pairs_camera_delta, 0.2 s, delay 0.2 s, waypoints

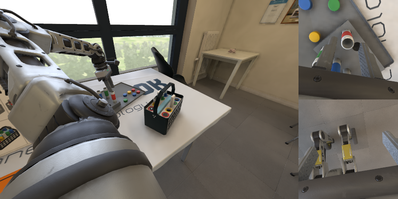R 369 170 11, 0 81 59, 53 50 -69, 110. L -231 -71 606, 18 79 58, 6 58 -81, 38. Base. Head 58 36. Camera 1191, 0 -81 -59

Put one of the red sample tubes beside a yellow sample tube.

R: position x=+0 y=+0 z=+0 | L: position x=+0 y=+4 z=+2 rotation rx=+0.1 ry=+0.0 rz=+0.1 | base forward=-1 left=+0 turn_left=+0.0 | head pan=-0.1 tilt=+0.0
